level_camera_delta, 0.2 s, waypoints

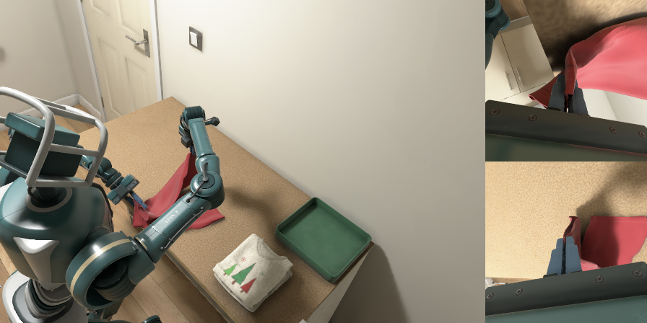R -104 892 1014, -3 96 27, 72 21 -66, 3. L -276 1046 857, 74 54 -40, 66 -53 52, 7. Base. Camera 1097, 6 67 74, 100 -9 0

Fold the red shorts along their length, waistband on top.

R502500499500501500498 L500500500500500500499 B500500500
